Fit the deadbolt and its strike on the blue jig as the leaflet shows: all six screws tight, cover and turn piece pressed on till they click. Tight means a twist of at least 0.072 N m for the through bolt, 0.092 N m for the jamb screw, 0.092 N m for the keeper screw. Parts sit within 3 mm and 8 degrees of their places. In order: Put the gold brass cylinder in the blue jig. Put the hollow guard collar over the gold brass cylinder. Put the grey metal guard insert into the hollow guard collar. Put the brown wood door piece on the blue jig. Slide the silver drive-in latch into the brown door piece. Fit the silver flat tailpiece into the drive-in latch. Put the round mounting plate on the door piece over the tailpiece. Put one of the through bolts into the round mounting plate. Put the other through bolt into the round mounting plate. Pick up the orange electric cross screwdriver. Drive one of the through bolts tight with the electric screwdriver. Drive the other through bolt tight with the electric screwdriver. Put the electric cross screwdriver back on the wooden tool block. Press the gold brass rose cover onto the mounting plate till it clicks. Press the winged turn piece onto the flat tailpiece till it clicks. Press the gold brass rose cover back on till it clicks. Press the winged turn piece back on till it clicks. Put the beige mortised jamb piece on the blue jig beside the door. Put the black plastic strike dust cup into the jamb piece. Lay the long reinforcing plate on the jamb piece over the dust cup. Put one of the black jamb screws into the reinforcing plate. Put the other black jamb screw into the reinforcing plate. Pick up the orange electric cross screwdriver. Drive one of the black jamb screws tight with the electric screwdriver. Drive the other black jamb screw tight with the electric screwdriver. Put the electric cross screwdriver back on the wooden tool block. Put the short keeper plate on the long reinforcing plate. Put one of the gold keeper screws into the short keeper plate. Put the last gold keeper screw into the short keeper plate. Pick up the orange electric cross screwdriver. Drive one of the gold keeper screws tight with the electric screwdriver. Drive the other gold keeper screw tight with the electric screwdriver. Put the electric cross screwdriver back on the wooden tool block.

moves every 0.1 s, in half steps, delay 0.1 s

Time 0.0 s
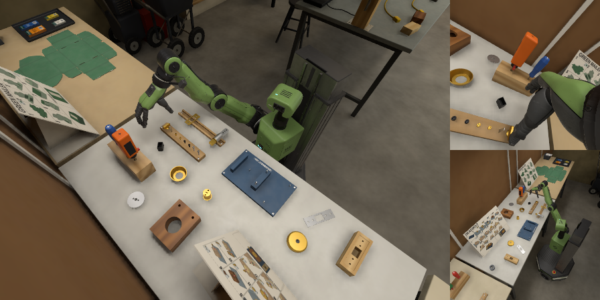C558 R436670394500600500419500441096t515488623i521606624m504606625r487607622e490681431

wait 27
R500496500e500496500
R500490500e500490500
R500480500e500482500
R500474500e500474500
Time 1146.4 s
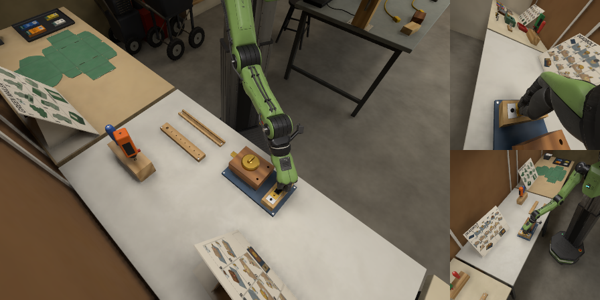C558 R553687333504600500524499403000t514539624i523548625m507554626r490541563e520628425

hold
hold
Rt500502500m500498499
Rt500499500m500499500
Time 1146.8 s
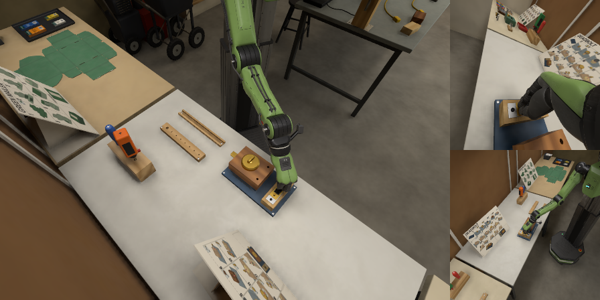C558 R553687333504600500524499403000t514539624i523548625m507554626r490541563e520628425

Rt500499500i500502500m500502500
Rt500497500i501506502m500504501
Rt500496500i501508502m500505500
Rt500496500i501511500m500505500r500500501
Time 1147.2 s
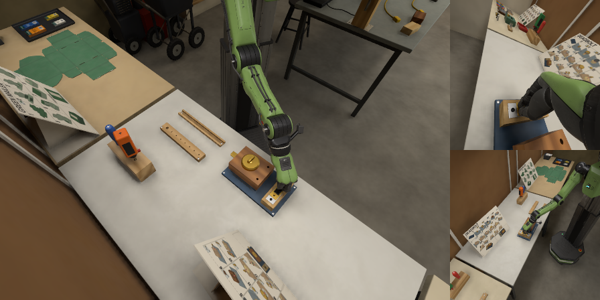C558 R553687333504600500524499403003t514536625i523552626m507556626r490541563e520628425

Rt500499500i500506499m500503499r500499502
Rt501500500i500505499m500501499r500499502
Ri500502500r500499502
hold
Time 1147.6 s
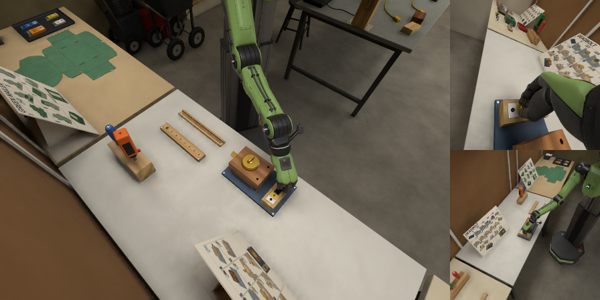C558 R553687333504600500524499403008t515535625i523558626m507559625r490540565e520628425

hold
hold
Rm500499500
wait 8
Rt500497500i500503500m500503500
hold
hold
hold
hold
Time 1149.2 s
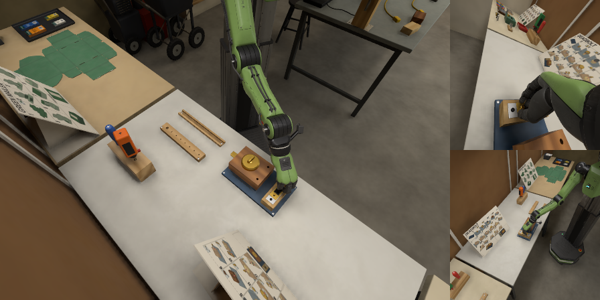C558 R553687333504600500524499403014t515532625i523561626m507561625r490540566e520628425

hold
R500496500
R500482500e500484500
R500464500e500466500
R502450499e500454500
R500446500e500456500
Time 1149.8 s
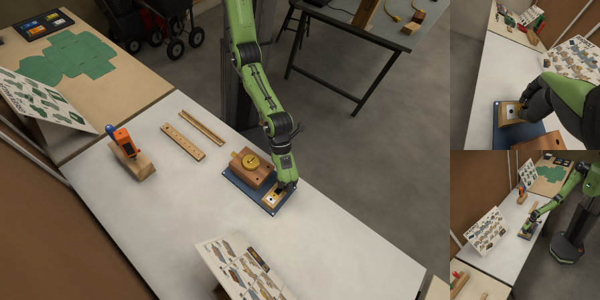C558 R553682333504600500524499403014t515532625i523561626m507561625r490540566e520623425

R500450500e500458500
R500458500e500458500
R500472500e501456497
hold
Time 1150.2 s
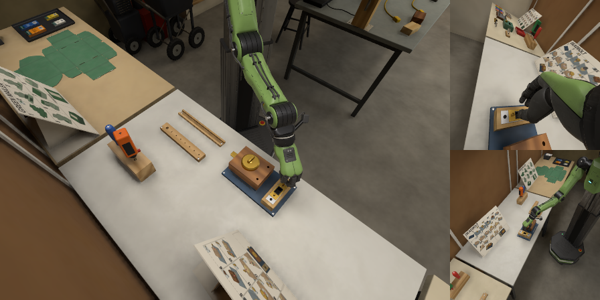C558 R553672333504600499524499403014t515532625i523561626m507561625r490540566e520614425

hold
R501502502
hold
hold
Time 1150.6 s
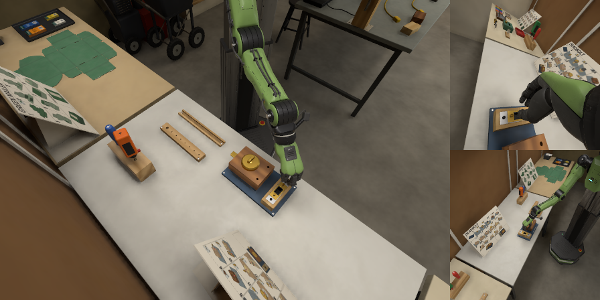C558 R553671333504600499524499403014t515532625i523561626m507561625r490540566e520613425

Ri500501500
Rt500494501i501509502m500505501r500500503
Rt500479502i500524503m499517503r500497517
Rt500466501i499533501m499527503r498517544
Rt500464497i497531497m498536499r496549552
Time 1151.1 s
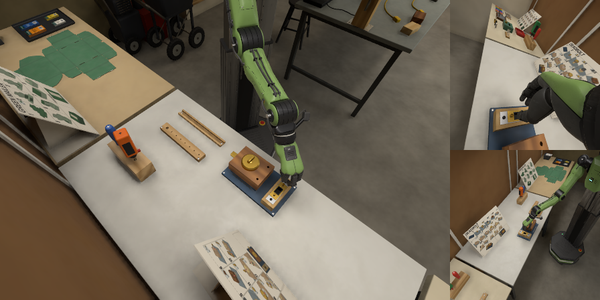C558 R553671333504600500524499403030t515525626i524572628m507567627r490538571e520613425

Rt500475496i497521495m498525498r497563535
Rm498517497r500543512
Rr501520499
Rr500511498
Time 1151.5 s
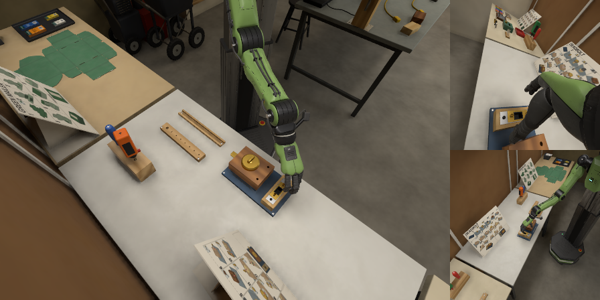C558 R553671333504600500524499403096t515489623i521601626m504602626r487596623e520613425

hold
R497498499t500505501i500497500m500494500r500495499
R491496499503502501500t500511501i500491500m500488500r500488500
R480490498505504503500t500514501m500488500r500488500
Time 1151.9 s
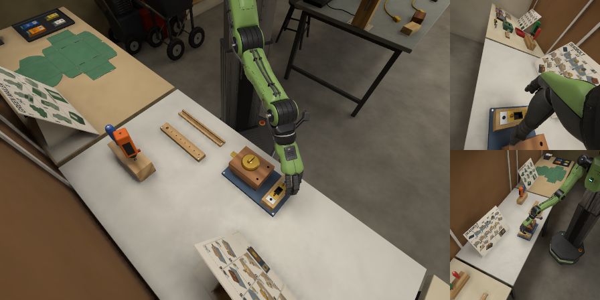C558 R553671333503600500524499403094t515491624i520598627m504602625r487601622e520613424

R463484497508508504500t500506500i501495498m500495500r500495500
R448480495510512505500t500505500i501500499m500495500r500496500
R432474496513516507500t500503500i500501500m500498500
R422468498514520506500t500511501i500497501m500496500
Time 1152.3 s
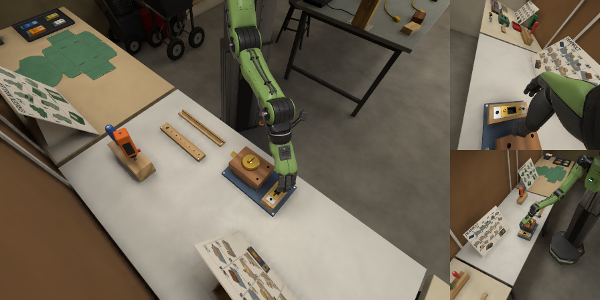C558 R545668333501600506518505402075t515502624i521592625m504592625r487592622e515612423

R411464499515524508500t500502500i500499500m500499500
R408464500515524508500t500499500i500499500
R404466501514526510500
R400470502511526509500
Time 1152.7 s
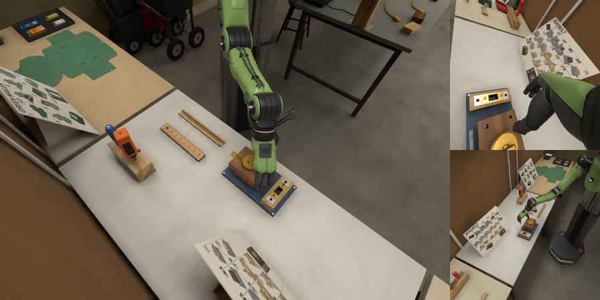C558 R529661333497599515502515401069t515506625i521590626m504590625r487591622e509611420

R399474505511528509500t500499500
R399476507509528510500
R399474507507530510500
R400474509507530508500
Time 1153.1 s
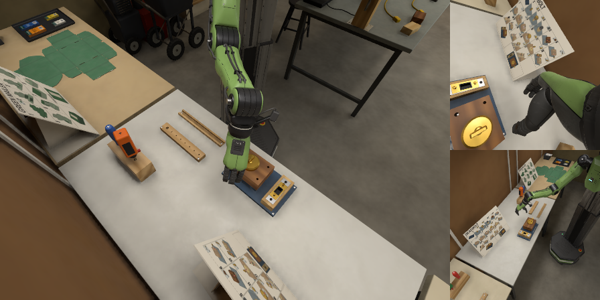C558 R508656334495597523482522404071t515504625i521591626m504590625r487591622e499609418

R399476511505530509500
R397480512503530510500
R397482514501532510500
R397482514501532510500
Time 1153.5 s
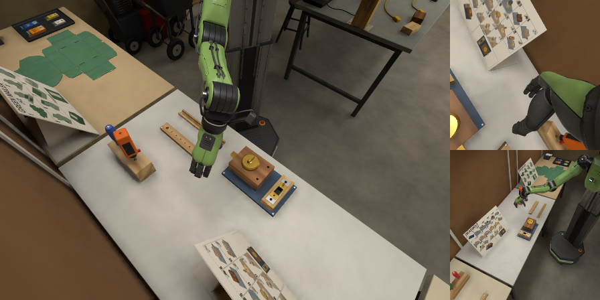C558 R487651335494596528460523411071t515504625i521591626m504590625r487591622e489606417

R397486512499530509500
R396490510497530509500
R397490512495530510500
R400490515493530511500
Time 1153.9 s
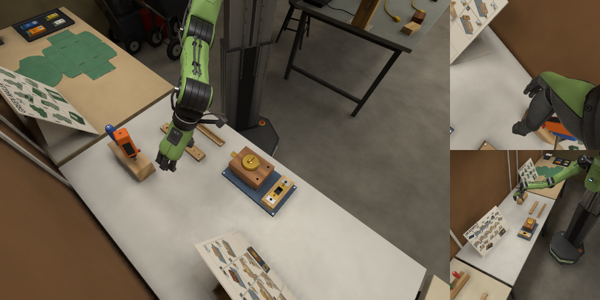C558 R464648338495596528437518424071t515504625i521591626m504590625r487591622e476601417

R401494519493528511500
R404496520491526511500
R409498518490524509500
R418498518490522509500
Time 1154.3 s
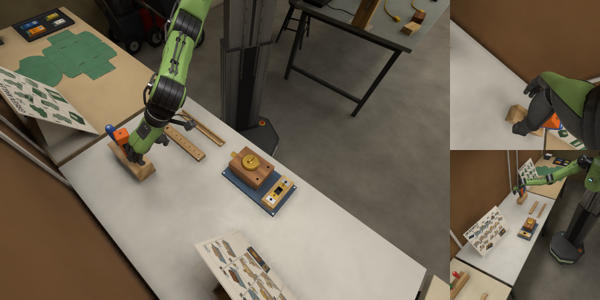C558 R445647340493597524424511436071t515504625i521591626m504590625r487591622e469599419

R427502515490518509500
R441502512492514507500
R457502509495510504500
R472500505497506503500
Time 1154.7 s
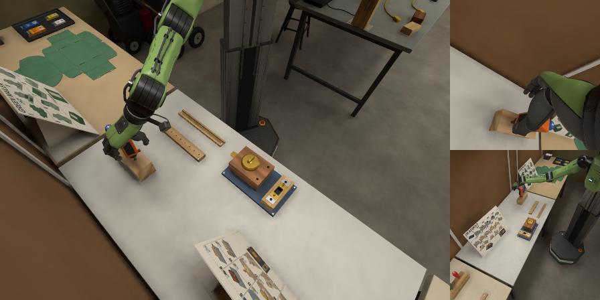C558 R429647343491598518415502448072t515504625i521591626m504590625r487591622e462596421

hold
hold
R501500502
hold
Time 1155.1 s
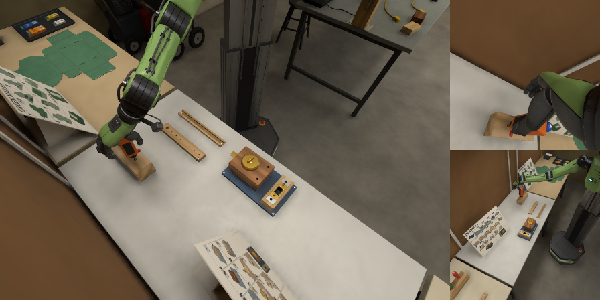C558 R426647343490598518414500449072t515504625i521591626m504590625r487591622e462596422

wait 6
Ri500501500m500499500r500499500
R497504505t500504500i500497500m500495500r500495500
R495512510503500501500
R489520518503500503500t500504500m500495500r500496500
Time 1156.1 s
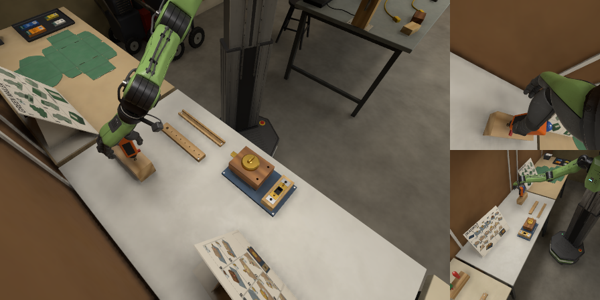C558 R426649344490598518414500449066t515506625i521588626m504587625r487587622e462597422

R486524523505500503500t500503500i500497500m500498500
R485524526506500505500i500497500
R484522528508500504500i500501500m500499500
R484522528508500504500t501510500i500496500m500497500
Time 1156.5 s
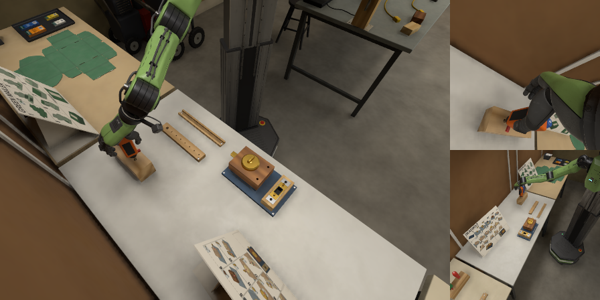C558 R422653350487597522414500449061t515509625i521586626m504584625r488585622e460598425

R486520528508500504500t500502500i500499500m500499500
R488516523t500509499i500494499m500498499
R491510518503500503500t500495500i500500499m500502500
R495504510t500495500i500501500
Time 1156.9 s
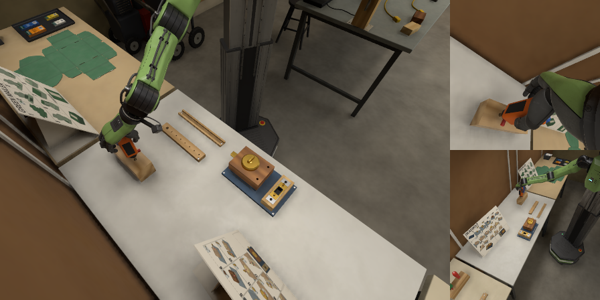C558 R420657354485596526414500449051t515516624i521582625m504582625r488585622e459599427

hold
R500500500
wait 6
Rt500503500i500497500m500497500r500497500
Rt500505500i500495500m500495500r500495500
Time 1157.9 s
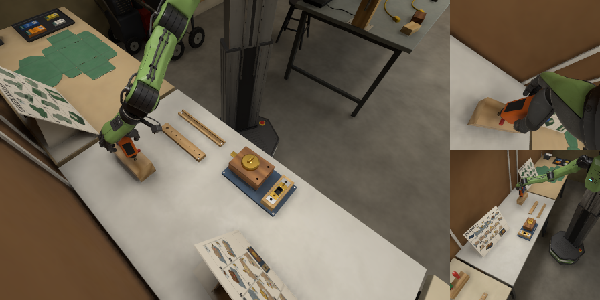C558 R419657355484595526414500449059t515510624i521584626m504584625r488585622e458600428

Rm500495500r500495500
Rt500504500i500495500m500495500r500495500
Rt500504500i500495500m500495500r500495500
Rt500504500i500495500m500495500r500495500
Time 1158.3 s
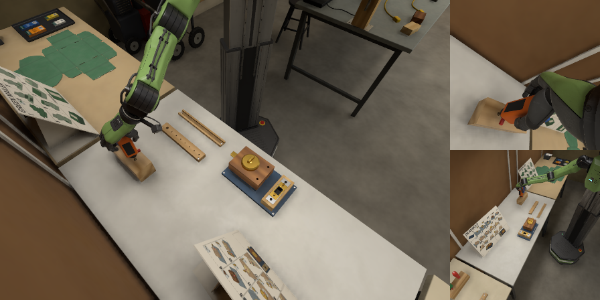C558 R419657355484595526414500449048t515515625i521578626m504578625r488579622e458600428

Rt500504500i500495500m500495500r500495500
Rt500504500i500494500m500495500r500495500
Rt500504500i500494500m500495500r500495500
Rt500505499i500497499m500499499r500494500
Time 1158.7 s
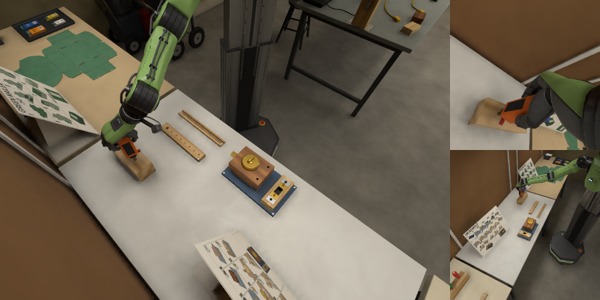C558 R419657355484595526414500449039t515518625i521572626m504572626r488572622e458600428

Rt501520495i500491497m500496498r500496500
Rt503534490i499484495m500493497r500496499
Rt503537487i499481494m500491497r500494498
Rt502537487i499479494m501489497
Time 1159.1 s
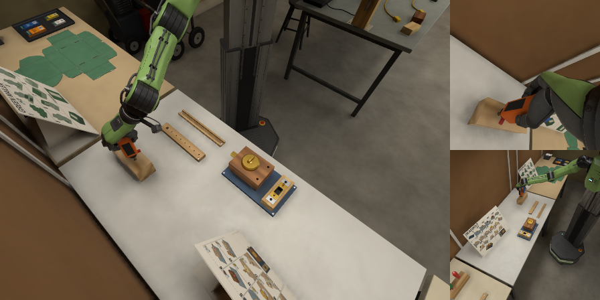C558 R419657355484595526414500449036t516521624i520572625m504572625r487571622e458600428

hold
Ri500478494
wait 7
R500494500500502500500t500536488r501494498
R500488500500504500500
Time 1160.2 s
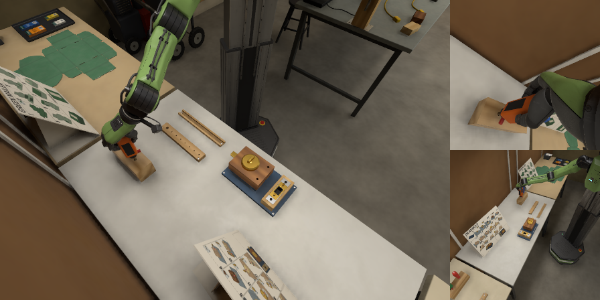C558 R419657355485595526414500449036t516521624i520571625m504571625r487571622e459600428

R500480500500506500500
R501474502500506500500
R501472502500508500500
R501468502500508500500
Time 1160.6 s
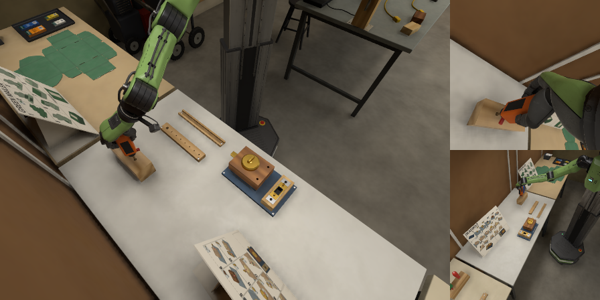C558 R419653355486595527411500454036t516520624i521571625m504571625r487571621e458598427

R500468500500508500500
R500470500500506500500
R501472502500506500500
R499472503501506502500
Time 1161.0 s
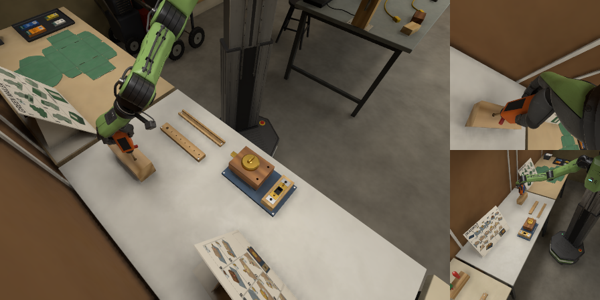C558 R419648355487595528409500458036t516520624i521571625m504571625r487570621e457597426

R499472503500506500500
R501472502500506500500
R501472502500506500500
R501472502500506500500
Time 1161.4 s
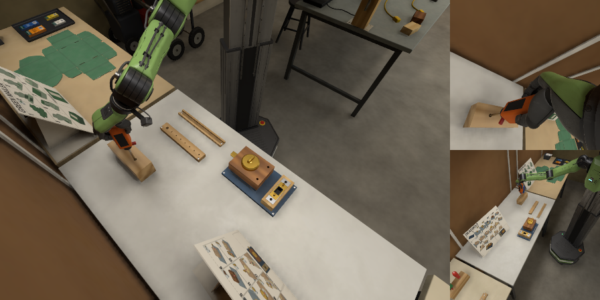C558 R419642355489595528407500462036t516520624i521571625m504571625r487571621e457595425

R501470502500506500500
R500472500
R500482500
R501492502
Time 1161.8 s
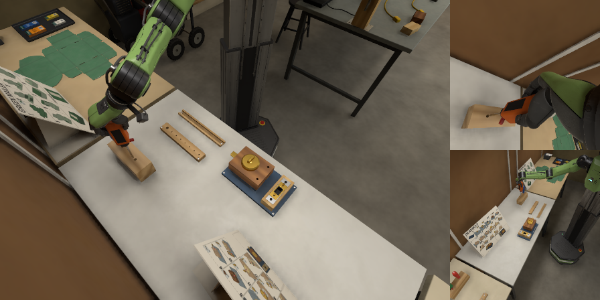C558 R419638354489595529406500465036t516520624i521571625m504571625r487570621e456593424

Rt499537487i500479494m500490497r501495499
hold
hold
hold
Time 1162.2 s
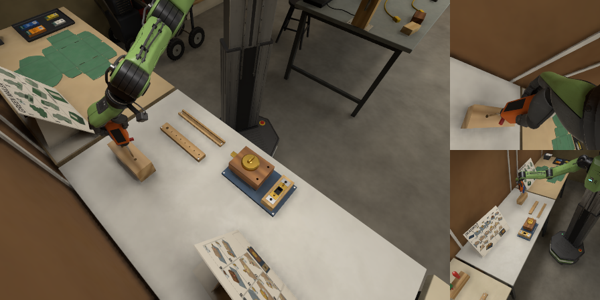C558 R419638355489595529406500465036t515520624i521571625m504571625r488571622e456593424

hold
R503496503
hold
R501496502500500500500
hold
Rt502536487
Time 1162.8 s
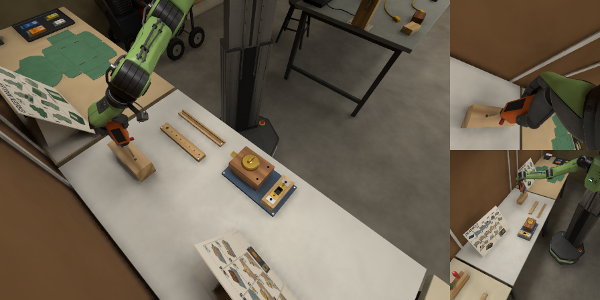C558 R419638355489595529406500465036t515520624i521571625m504571625r488571622e456593424

hold
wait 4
R511496501
R523492499500496500500
R539488498500490500500
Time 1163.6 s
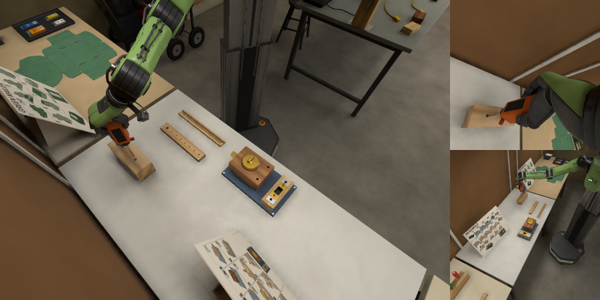C558 R421637355489595529407500464036t515520624i521571625m504571625r488571622e456594424

R553482494500484500500
R563482495500480500500
R569482493500476500500
R567484493502472499500
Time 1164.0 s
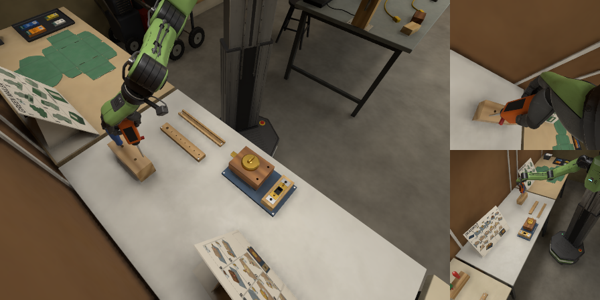C558 R433634353485595527413499451036t515520624i521571625m504571625r488571622e458598426

R565486492502470499500
R562490491500470500500
R562490491499470498500
R560490489500470500500
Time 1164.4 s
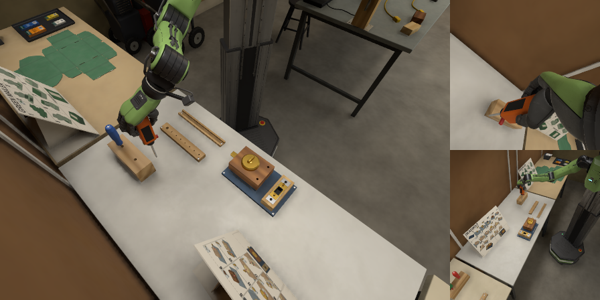C558 R445632352479595523425500434036t515520624i521571625m504571625r488571622e460601429

R558490490500470500500
R555492489500470500500
R557492488500470500500
R557492488500470500500
